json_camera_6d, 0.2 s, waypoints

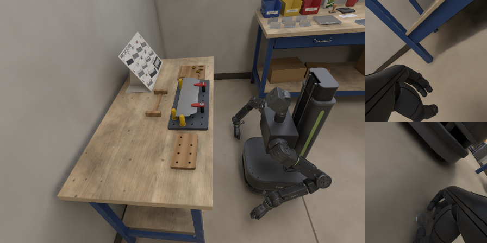R 581 170 2067, 11 73 68, -1 68 -73, 22, tips 14 16 90, 14 63 91, 6 37 62, -8 34 55, -18 33 50. L 492 640 1343, -4 78 63, 92 -21 33, 22, tips 13 -22 104, 20 -57 105, 5 -57 105, -8 -34 55, -18 -33 50. Base. Camera 1593, -11 -73 -68
{"right": {"position": [0.581, 0.170, 2.067], "rotation": [0.994, -0.074, -0.079, -0.008, 0.680, -0.733], "gripper": 0.022, "thumb": [0.014, 0.016, 0.090], "index": [0.014, 0.063, 0.091], "middle": [0.006, 0.037, 0.062], "ring": [-0.008, 0.034, 0.055], "little": [-0.018, 0.033, 0.050]}, "left": {"position": [0.492, 0.640, 1.343], "rotation": [-0.390, -0.591, 0.706, 0.920, -0.212, 0.330], "gripper": 0.022, "thumb": [0.013, -0.022, 0.104], "index": [0.020, -0.057, 0.105], "middle": [0.005, -0.057, 0.105], "ring": [-0.008, -0.034, 0.055], "little": [-0.018, -0.033, 0.050]}, "base": [0.000, 0.000, 0.000]}

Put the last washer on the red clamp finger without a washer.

{"right": {"position": [0.582, 0.173, 2.070], "rotation": [0.994, -0.074, -0.079, -0.008, 0.681, -0.732], "gripper": 0.022, "thumb": [0.014, 0.016, 0.090], "index": [0.013, 0.063, 0.092], "middle": [0.006, 0.037, 0.063], "ring": [-0.008, 0.034, 0.055], "little": [-0.018, 0.033, 0.049]}, "left": {"position": [0.492, 0.641, 1.343], "rotation": [-0.390, -0.591, 0.706, 0.920, -0.213, 0.329], "gripper": 0.022, "thumb": [0.013, -0.022, 0.105], "index": [0.020, -0.056, 0.105], "middle": [0.005, -0.057, 0.106], "ring": [-0.009, -0.034, 0.055], "little": [-0.018, -0.033, 0.049]}, "base": [0.000, 0.000, 0.000]}
